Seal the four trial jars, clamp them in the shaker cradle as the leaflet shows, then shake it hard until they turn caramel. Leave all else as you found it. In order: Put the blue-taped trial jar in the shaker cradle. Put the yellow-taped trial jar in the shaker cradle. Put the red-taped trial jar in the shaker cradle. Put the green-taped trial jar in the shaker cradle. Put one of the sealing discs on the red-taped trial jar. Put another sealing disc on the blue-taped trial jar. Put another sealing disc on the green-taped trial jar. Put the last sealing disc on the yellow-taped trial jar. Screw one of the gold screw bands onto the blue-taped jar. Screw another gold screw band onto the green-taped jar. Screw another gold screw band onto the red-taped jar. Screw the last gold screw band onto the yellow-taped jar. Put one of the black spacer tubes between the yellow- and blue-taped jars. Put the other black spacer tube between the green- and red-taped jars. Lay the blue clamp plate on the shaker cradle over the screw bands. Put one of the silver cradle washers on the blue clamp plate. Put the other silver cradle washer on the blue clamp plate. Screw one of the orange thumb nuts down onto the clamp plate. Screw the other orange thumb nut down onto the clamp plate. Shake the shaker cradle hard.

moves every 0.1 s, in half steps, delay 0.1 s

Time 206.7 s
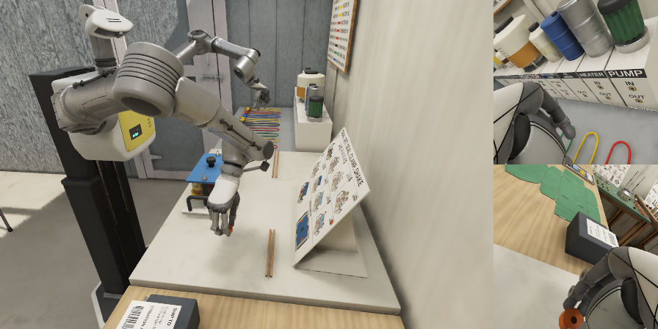C526 R485621399500600500461500408020t515530634i526566636m506568635r489545562e458516371 L518589586499600500426500433020t516474623i517424623m507453580r489457571e435512624

R482442597500426500500t501516495i499491497r500501499e514444563
R478448599500424502500t500516495e514450565
R476454602500424502500t500516495 L496496499
R477458604500422500500t500516495
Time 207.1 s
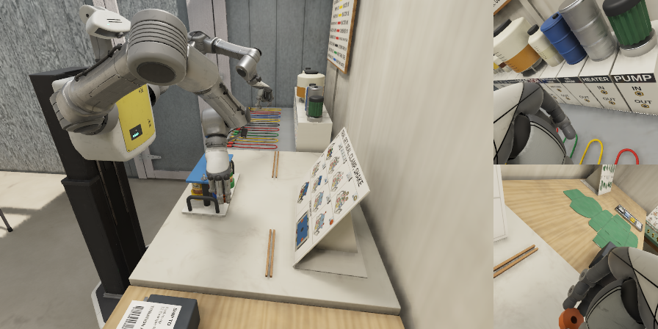C526 R482610417500600500505500400020t515530634i526565636m506568635r489546560e460504383 L521588590500600500424500435020t516474623i517424623m507453580r489457571e434512625

R479460607502422500500t500516495 L498498498
R479462609502420500500t500516496
R481464607500420500500t500516496e499462559
R481470609502418500500t500516496e497466555
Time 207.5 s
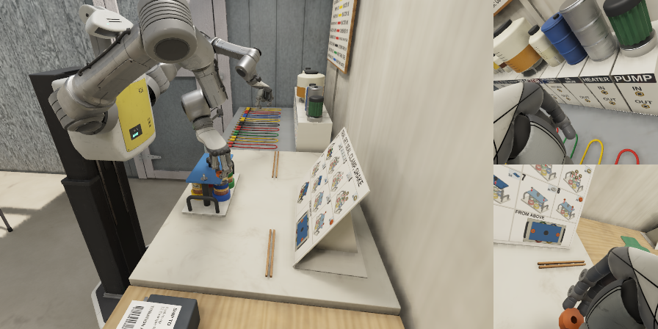C526 R478601439500600500559500419020t515530634i526565635m506568635r489546560e462495397 L520588590500600500424500435020t516474623i517424623m507453580r489457571e434512625

R480474611502418502500t500517496
R480478611502418502500t500517495
R480480611502416500500t500517495
R478486614504416500500t500516495e502494528
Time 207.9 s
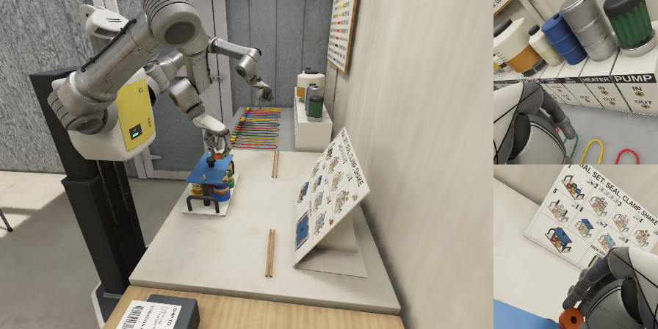C526 R475595463499600499594500466020t515530634i526565635m506568635r489546560e462489408 L520588590500600500424500435020t516474623i517424623m507453580r489457571e434512625

R476494614504416501500t500516495e506502530
R479510605504420501500t500516495
R483526593504428500500t500516496m501492498
R490540562504450500500t500516496
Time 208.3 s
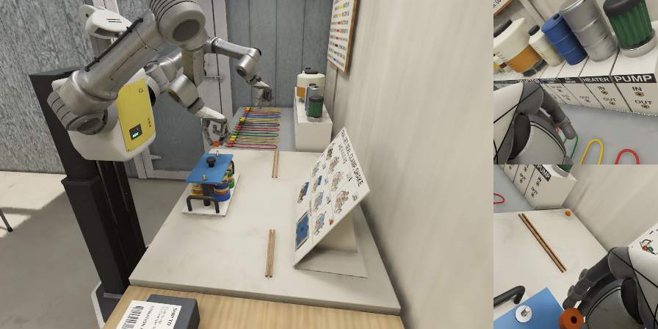C526 R470593487500600498597501526020t515530634i526565635m506568635r489546560e463489416 L520588590500600500424500434020t516474623i517424623m507453580r489457571e434512625

R496544531504474501500t500516495
R499530508t500517496
Rt500517495
Rt500516495
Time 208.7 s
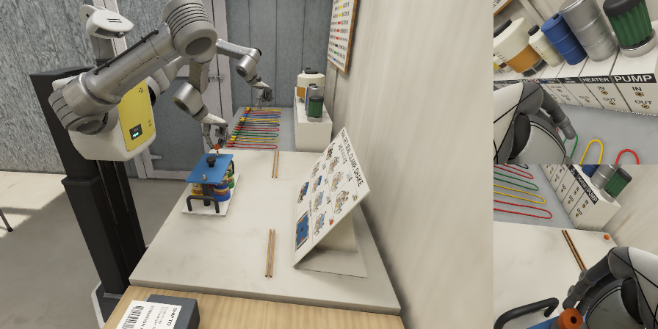C526 R468602498500600499584501554020t515530634i526565635m508568636r489546560e468496420 L521588590500600500424500435020t516474623i517424623m507453580r489457571e434512625

Rt500516495
Rt500516495
Rt500516496
Rt500516496m499492496 L498498496
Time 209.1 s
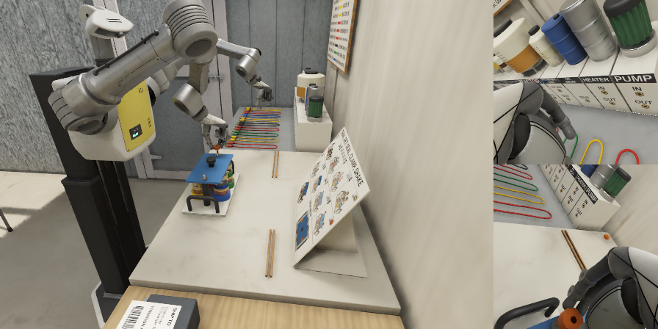C526 R468602498500600500584501554020t515530634i526565635m508568636r489546560e468497420 L520588590500600500424500435020t516474623i517424623m507453580r489457571e434512625

R500498496t500516496
Rt500516495 L498496496
Rt500517495
Rt500517495
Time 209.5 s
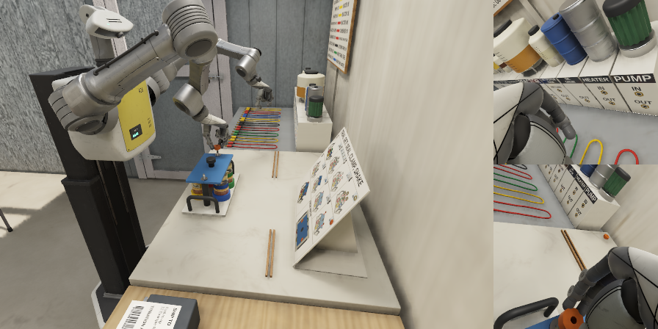C526 R468602498500600500584500554020t515530634i526565635m507568635r489546560e468497419 L520588589500600500424500435020t516474623i517424623m507453580r489457571e434512625

Rt500517496 L498498498
R498500498500500498500t500516496
R498502500498500496500t500516496
R496504502t500517495
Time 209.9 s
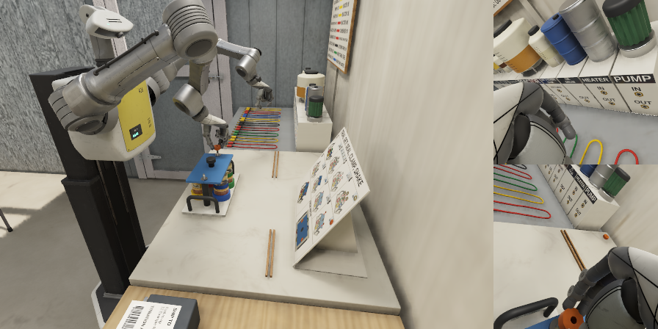C526 R469602498500600500584500554020t515530634i526565635m507568635r489546560e468497420 L521588589500600500424500435020t516474623i517424623m507453580r489457571e434512624

Rt500517495
Rt500517495
Rt500517495
Rt500517495
R498498498t500517495
Rt500517495
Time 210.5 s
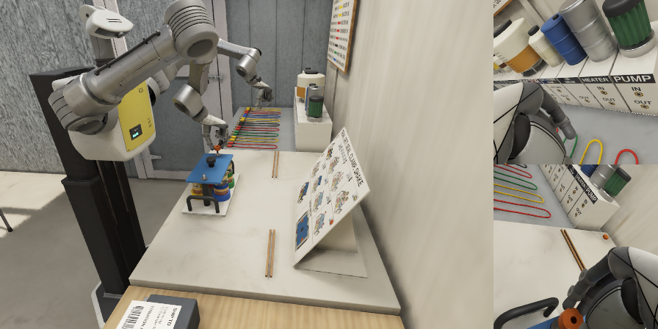C526 R469603499501600499584500554020t515530634i526565635m507568635r489546560e468497421 L520588589500600500424500435020t516474623i517424623m507453580r489457571e434512624

R496498499t500516495
Rt500516495
Rt500516496
R498498498t500517496
Rt500517496
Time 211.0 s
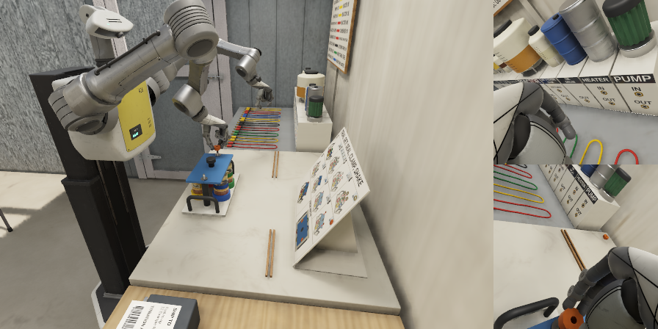C526 R468603499501600499584500554020t515530634i526565635m507568635r489546560e468497421 L520588589500600500424500435020t516474623i517424623m507453580r489457571e434512624

Rt500517495
R498504498t500517495
R500510498t500517495
R500512498t500516495
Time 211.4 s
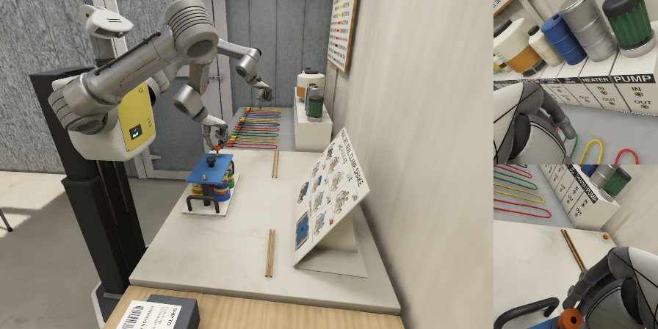C526 R468603499501600499584500554020t515530634i526565635m507568635r489546560e469497421 L520588589500600500424500435020t516474623i517424623m507453580r489457571e434512624

R498512498t500516495
R496506499500500498500t500516495
Rt500517496
Rt500517496
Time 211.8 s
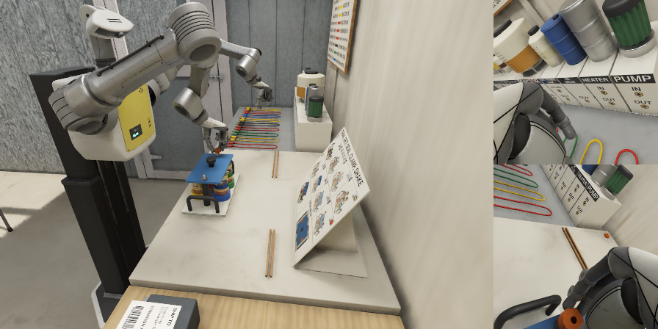C526 R468606499502600498584500554020t515530634i526565635m507568635r489546560e470500422 L521588589500600500424500435020t516474623i517424623m507453580r489457571e434512624

Rt500516496
R498500498t501521493i497489496m499490496r500500501
R500506498t503534487i496483493m499484493
R500512498500506500500t504541482i496479491m499480491
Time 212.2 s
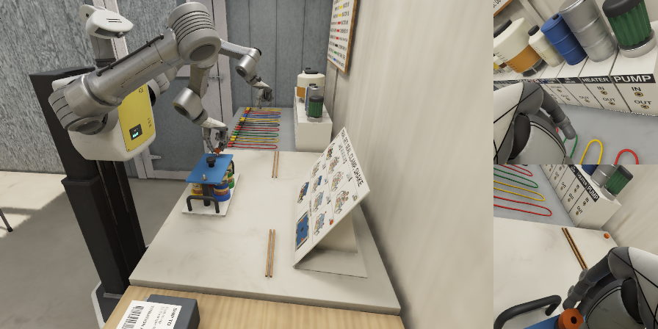C526 R468606499502600498584499554020t515530634i526565635m507568635r489546560e470500423 L520588589500600500424500435020t516474623i517424623m507453580r489457571e434512624

R500510498500546500500t504541481i496478490m499479490e508514547
R502504498500588500500t504541481i496478491e508520582
R501504496500610500500t504541481r500500499
R501504494498616500500t504542481
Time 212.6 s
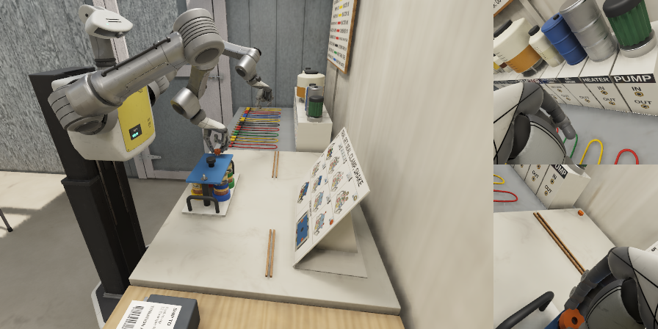C526 R469607499500600499599500516019t515530634i523565635m506567635r489546561e471502431 L520588590500600500424500434020t516474623i517424623m507453580r489457571e434512624

R501504492498616498500t504541481
R499504492498616498500t504540482i499479491m499481491e503540570
R499504492498616500500t503539483i499480492m499482492
R499504492498614500500t503538484i498481492m500483492
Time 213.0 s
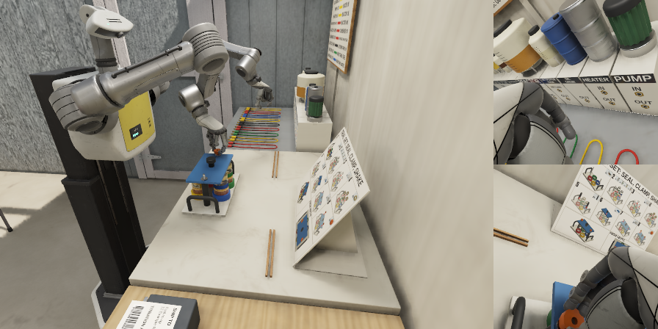C526 R469607498499600498578500438019t515530634i525564635m506566635r489546560e472509446 L521588590500600500424500434020t516474623i517424623m507453580r489457571e435512624

R497504494500614500500t502537485i497483493
R497504494500616500500t502536486m500484493
R495504495500616500500t502535486i497484494
R496504497500616500500t502534487i496485494
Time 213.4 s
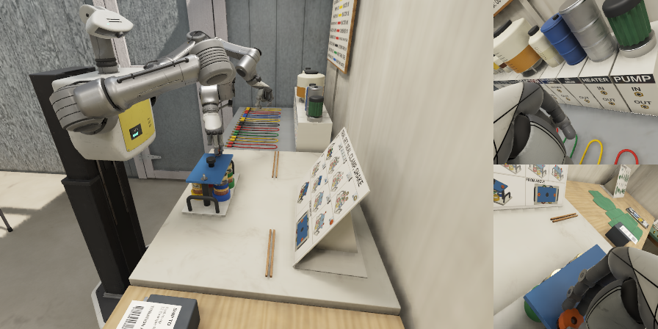C526 R469607497498600500508500400019t515530634i527563635m507567635r489546560e474519450 L521588589500600500424500435020t516474623i517424623m507453580r489457571e435512624

R496504497500614500500t502533487m499485493e518544464
R496504497500614502500t501532488
R496504497500616502500t501532487
R496504497500616502500t502533487m499484493
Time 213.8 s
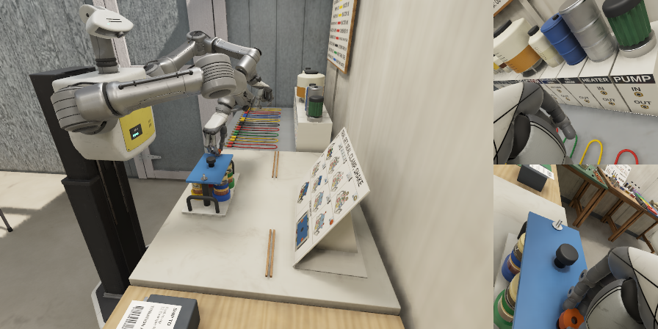C526 R468607497498600501432499427019t515530634i526564635m507567635r489546560e478527442 L521588589500600500424500435020t516474623i517424623m507453580r489457571e434512624

R494504499502614500500t502534487i497484494e509522412
R494504499502616500500t502536485i497483493m499483492
R496504500502616500500t502537485i496482493m500482492
R496504500502616502500t502537485
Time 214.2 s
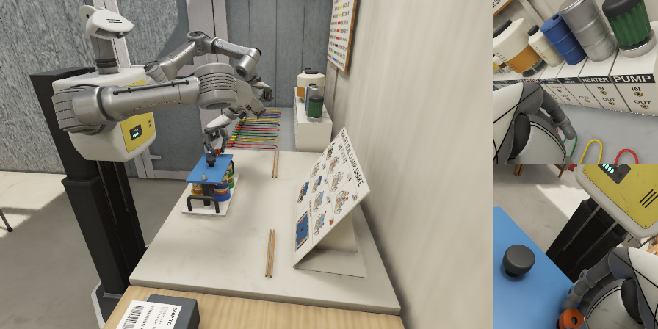C526 R467607497500600501400500500018t515530634i526563635m506567635r489546560e480531425 L520588589500600500424500435020t516474623i517424623m507453580r489457571e434513625

R498504500502616502500t502537485
R500504500502616502500t502536485i497482493m498483493
R500504500502618500500t502536486e473450427
R500504500502616500500t502535486i498483493
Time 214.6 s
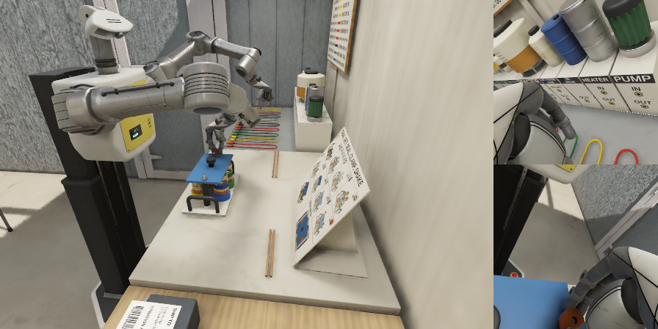C526 R467607498501600500432500573019t515530634i525564635m508567635r489546560e477528405 L520588589500600500424500435020t516474623i517424623m507453580r489457571e434513625

R500504502502616500500t502535486
R498504502502616500500t502534486
R497502504502614500500t502534487i496485494e442328646
R499500504502614500500t502534487m498484493e438364665
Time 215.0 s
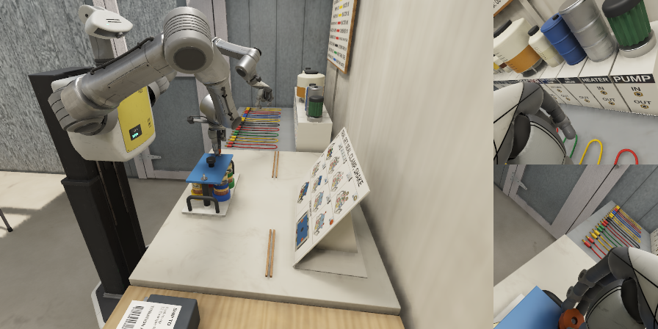C526 R467607499501600500508500600018t515530634i527562635m508567635r489546560e469503407 L521588589500600500424500435020t516474623i517424623m507453580r489457571e434513625

R502500500500616498500t502535486i497488495e449420643
R502500498500618496500t502536487m499487494e470466613
R503502494498618496500t502536487e489498588
R501502494498616496500t502537486e507522570
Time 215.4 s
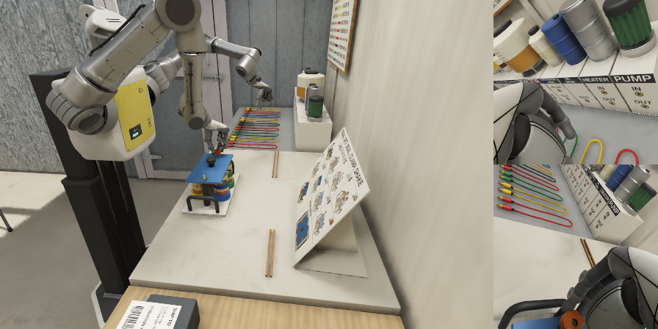C526 R469607499500600500579500562019t515529634i526562635m507566635r489546560e459483434 L520588589500600500424500435020t516474623i517424623m507453580r489457571e434512624

R501502494496614497500t502535486e508530567
R499502494496608499500t502535487e501526572
R497502494498570498500t502534487
R495502495498528498500t502535486
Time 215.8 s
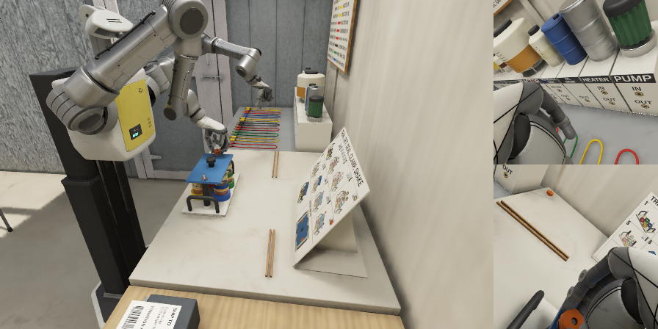C526 R469607499500600499599500489019t515530634i526562635m507567635r489546560e459487448 L520588590500600500424500434020t516474623i517424623m507453580r489457571e434512624

Rt502534487i497487495
Rt502534487m498485493
Rt501526491i497490496m499488495
R498500496t500509498i499496499m500496499
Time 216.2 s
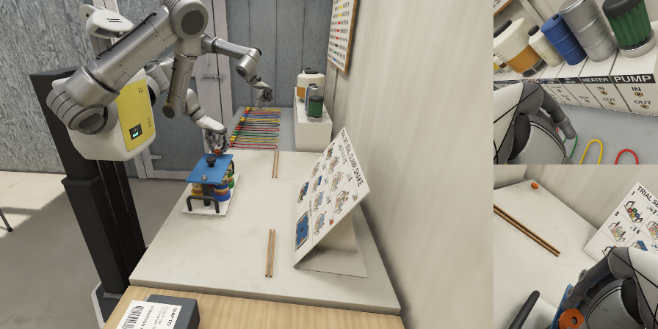C526 R469607498500600498599500484019t515530634i526563635m507567635r489546560e459487451 L520588589500600500424500435020t516474623i517424623m507453580r489457571e435512624

Rt500499500i501500500m501500500
Ri501500500m501500500
Ri500501500m500501500
R493498495t500500499
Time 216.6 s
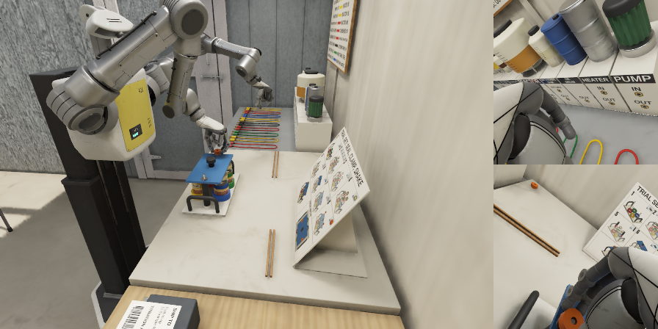C526 R469607498500600498599500484022t515527634i527564635m508568636r489546560e459487451 L521588589500600500424500435020t516474623i517424623m507453580r489457571e435512624

R491496495500494500500t500498500i499503500m500503500
R493496495500454500500t499495499i500509499m500507499r500499503
R496498497500412500500t499493500i499514499m500511499r500499506
R497498494502390500500t499496500i499513499m499509499r500499507e538528372
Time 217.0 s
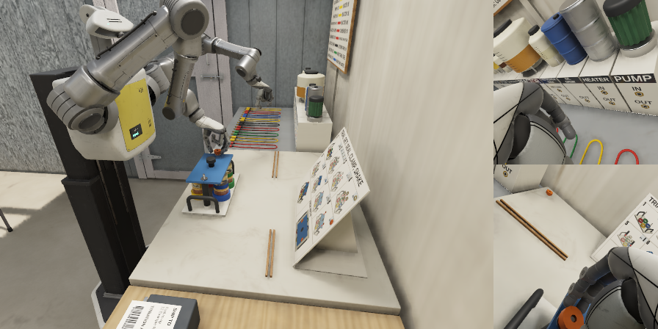C526 R468607498500600497600500505031t514525634i527571635m508574635r489546561e460487448 L520588590500600500424500435020t516474623i517424623m507453580r489457571e434512624

R499500494502386500500i499506500m499504500r500499506
R498500496502384500500t500501501i499500501m500499501r500499505e523536362
R498498498502384502500i500498501r500499504
R498498498502384502500t500501500m500499500
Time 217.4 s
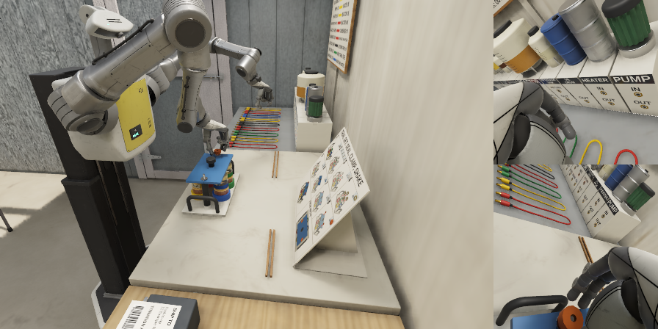C526 R468607498502600498565500576041t514522634i525580635m507579635r489544569e466493422 L521588589500600500424500435020t516474623i517424623m507453580r489457571e434512624

R500498496502384502500
R501498494502384502500
R501498496502386502500
R502498498500386502500e528552513
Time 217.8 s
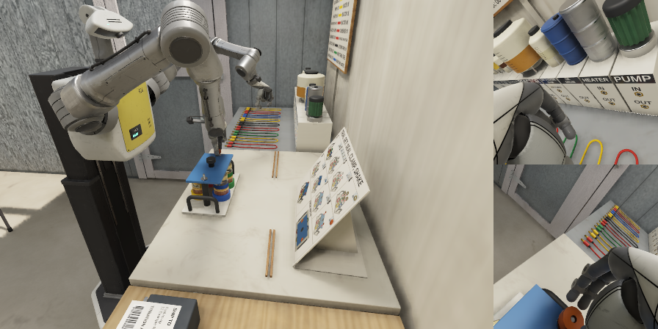C526 R468607498503600500488500599040t514523634i526579636m507579635r489544571e468500407 L520588589500600500424500435020t516474623i517424623m507453580r489457571e434512625

R500500498500386502500
R501500496498386502500
R500498498498384502500
R498498500498384500500e518528598
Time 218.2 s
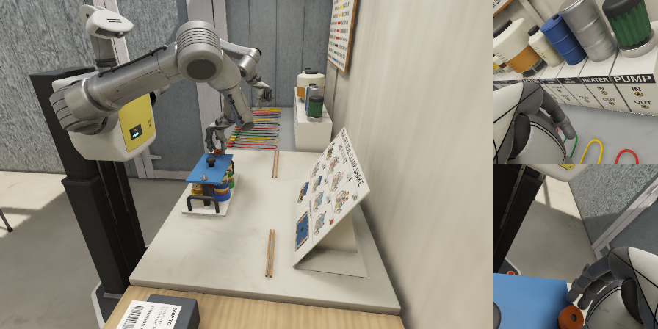C526 R468607498501600502419500559040t514523634i526579636m507579635r489544571e473509413 L521588589500600500424500435020t516474623i517424623m507453580r489457571e434512625

R496498500498386500500
R498498500498386500500e502514611
R498498498498384500500
R498498500498384498500
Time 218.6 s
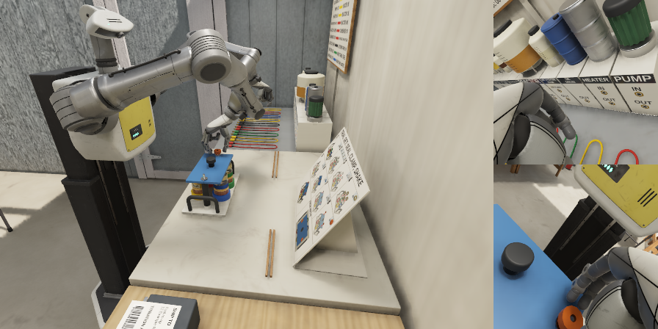C526 R468607498499600503402499481040t514523634i526579636m507579635r489544571e475513433 L521588589500600500424500434020t516474623i517424623m507453580r489457571e434512625

R498498500498384498500e480492595
R498496500498386498500
R496496499498384498500
R496498499498384498500e469470558
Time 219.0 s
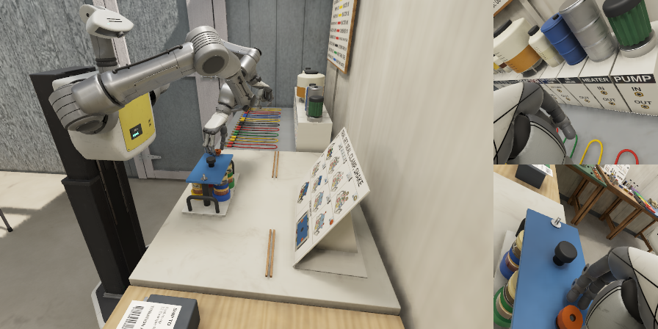C526 R468607498497600502448500415040t514523634i526579636m507579635r489544571e472511450 L521588589500600500424500435020t516474623i517424623m507453580r489457571e434512624

R498498498498386498500
R498498498498386498500
R498496498500384498500e472456518
R496496499500384498500
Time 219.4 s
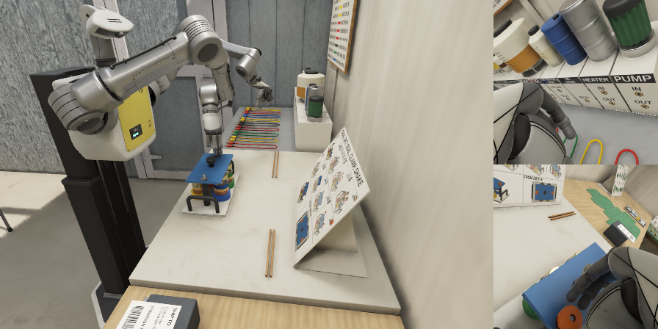C526 R468607497497600499527500404040t514523634i526579636m507579635r489544571e466504458 L520588589500600500424500435020t516474623i517424623m507453580r489457571e434512624

R496496499500386498500
R496498499500384498500
R498496498500384498500e489460461
R498496498500386500500
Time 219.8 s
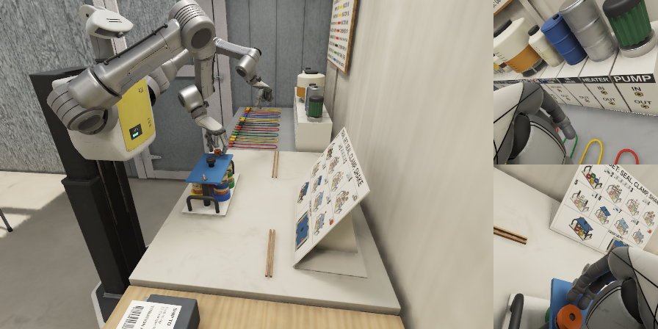C526 R468607498499600498589500455040t514523634i526579636m507579635r489544571e462495456 L520588589500600500424500435020t516474623i517424623m507453580r489457571e434512624

R496496499502394500500e500472437
R496498497502430500500
hold
hold
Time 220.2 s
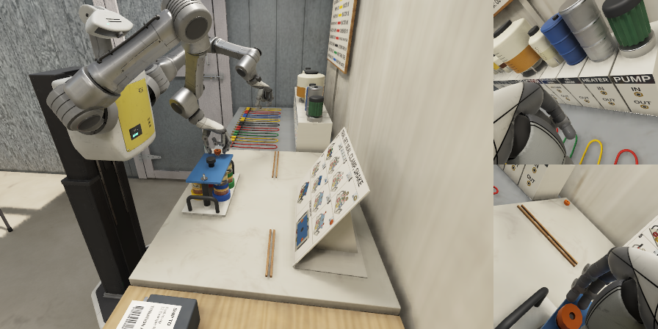C526 R468607497500600498599500514040t514523634i526579636m507579635r489544571e461489446 L521588589500600500424500435020t516474623i517424623m507453580r489457571e434512624

hold
Rt500501500i500498500m500499500
R498500498t501505500i500494500m500495500
Rt501508500i500491500m500492500
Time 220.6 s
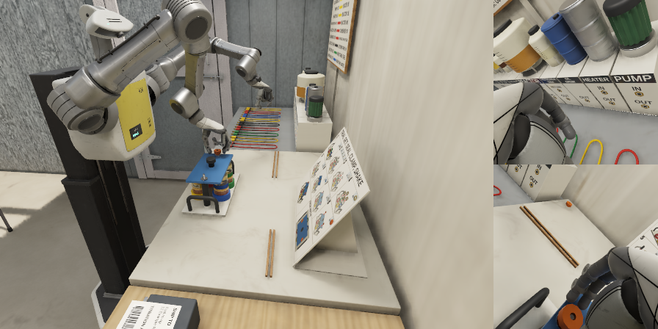C526 R468607498501600498599500514039t514523634i526578636m507578635r489544571e462489445 L520588590500600500424500434020t516474623i517424623m507453580r489457571e434512624

R498500498500506500500t502510500i500489500m500490500
R500500500500544500500t502510500i500494500m500489500
R498500500500588500500t501505500i500499499m500495500
R496500500500610500500t500507498i499494498m500498499e500534564
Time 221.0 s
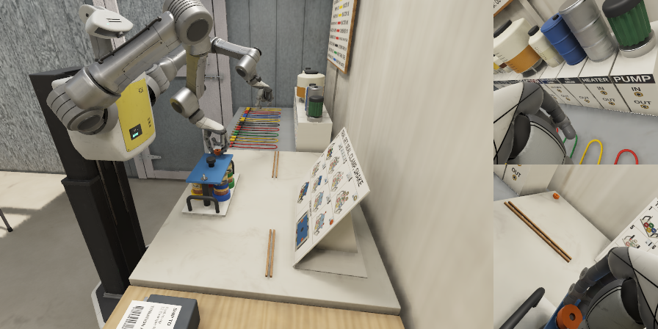C526 R468607498500600498600500494022t515530635i526569636m507568636r489544571e462490448 L520588589500600500424500435020t516474623i517424623m507453580r489457571e434512624

R496500500500614500500t502523492i498486496m499491495r500500498
R498500500498614500500t504537483i496478492m499483491r500500497
R498500500498616500500t505541480i496477491m499481490r500500497
R500500500500616500500t505541481i496476491m499481491r500500497
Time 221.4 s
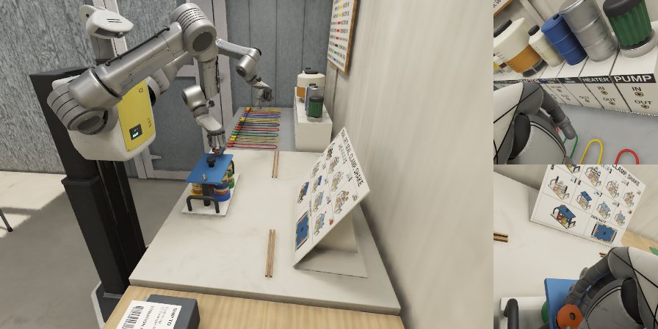C526 R468608498499600498564500423019t516533634i526569636m506567635r489544569e463497458 L520588589500600500424500435020t516474623i517424623m507453580r489457571e434512624

R500500500500614500500t505540481r500500497e522546501
R502498498500614500500t505540481r500500497
R502498498500614500500t505540481r500500497
R501500496500614500500t504538482m501484492r500501497
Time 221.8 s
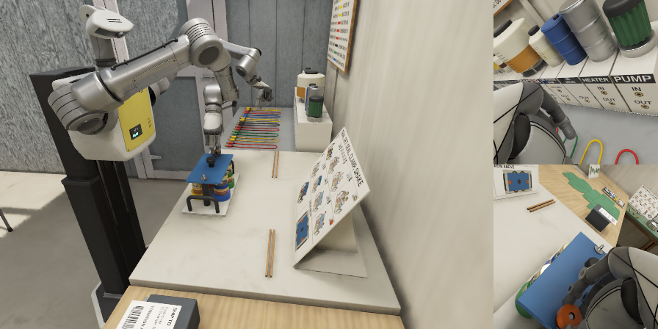C526 R467607498498600499486499401018t516533634i528568636m505566634r489544565e467506458 L520588589500600500424500435020t516474623i517424623m507453580r489457571e434512624

R501500496502614500500t504537483i494478491m501485493r500501497e529534446
R501500496502616500500t504535485i494479492m501486494r500501497
R501500494502616500500t503534485i495479492m501487494r500501498
R499500494502616500500t503534485e521516411
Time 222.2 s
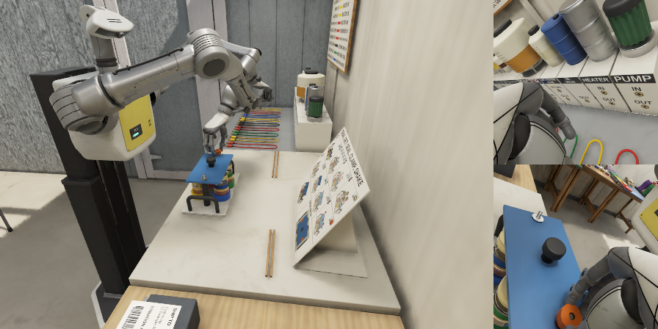C526 R468608498499600501418499443018t516533634i526569636m505566635r489545561e473513448 L521588589500600500424500435020t516474623i517424623m507453580r489457571e434512624

R499500494502614500500t503534486r500501499
R499500494502616502500t503534486i496480493e505498399
R499500494502616502500t503533486m499487494
R497500492502616500500t503533486m499488494
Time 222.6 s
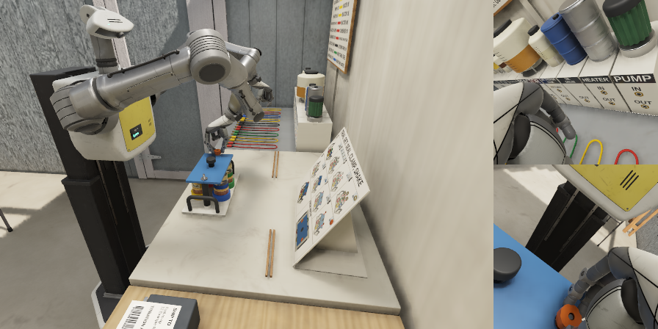C526 R468608499500600502402500521019t516532634i526568636m507566635r489546560e475513429 L521588589500600500424500435020t516474623i517424623m507453580r489457571e434512624

R497500494502616500500t503532487
R495500495502616500500t503533486
R495500495502614500500t503534485i497479492m501487494
R493500495502614500500t503535485
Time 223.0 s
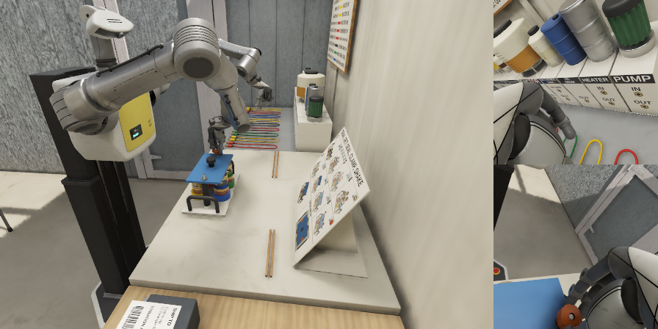C526 R468608498502600501449500586019t516532634i526568636m506566634r489546560e472508411 L521588589500600500424500435020t516474623i517424623m507453580r489457571e434512625

R494500497502616500500t503535485i496479492m500487494
R492500497502614500500t503535484
R490500499500614498500t503535485
R492500501500614498500t503536484
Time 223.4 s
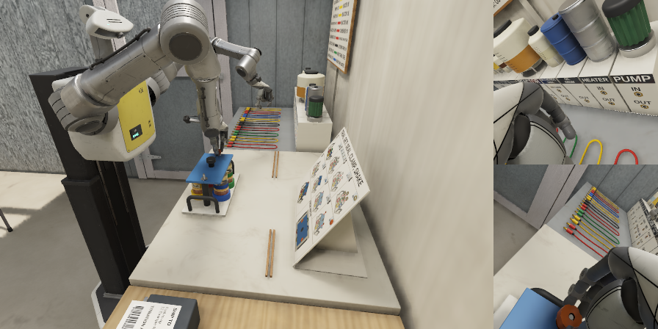C526 R469608498501600500519500598019t516532634i526568636m506566634r489546560e467498409 L521588589500600500424500435020t516474623i517424623m507453580r489457571e434513625

R492500501500616498500t503538483i496479492m500487494e493470608
R492498501498614498500t504538483e486468629
R492498501498614498500t503538483i497478492e475468640
R494498501498614498500t503538483e463472642
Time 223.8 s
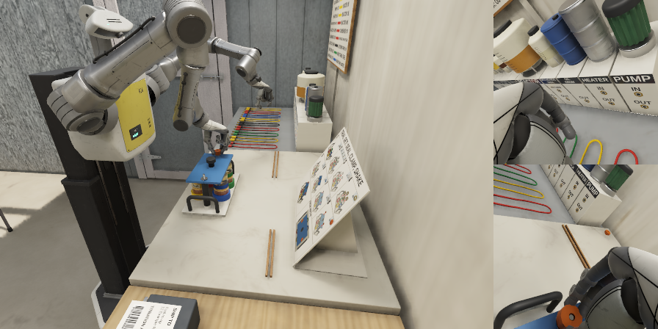C526 R469608498500600499590501544019t516532634i525568636m506566634r489546560e465491428 L521588589500600500424500435020t516474623i517424623m507453580r489457571e434512625

R494498501498606496500t503538483e469488619
R494500503498570496500t503537483
Rt503536484i495479491
Rt503535485i495479492
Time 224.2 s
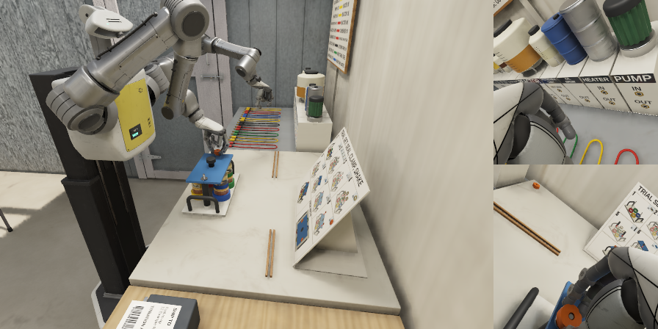C526 R468608497500600498599499484018t516532634i527568636m507566634r489546560e460488449 L520588590500600500424500435020t516474623i517424623m507453580r489457571e434512624

Rt503535486m499487495
R496498502t502527490i497484494m500490496
Rt500510498i499494499m500497499
R496496502t500499500i501500500m501500500
